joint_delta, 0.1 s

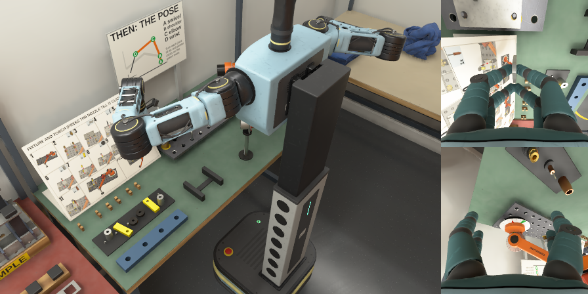R joints 97 144 -110 135 97 -62 -140, 251 -418 1041, 41 29 -87, -58 81 0, 112, tips 19 -66 131, 19 66 131, -19 66 131, -19 -66 131. L joints 72 77 -85 119 80 -81 44, 396 315 1014, 0 0 -100, -100 -2 0, 0, tips 19 7 130, 19 -8 131, -19 -5 130, -19 5 130. Torso joints 824. Base. Camera -520 880 1987, 48 -52 -70, -74 -68 -1

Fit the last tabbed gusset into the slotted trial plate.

R500500500499501500499500t500500500i500500500m500500500r500500500 L516367510482495457608500t500476486i500536474m500532476r500468476 B500500500
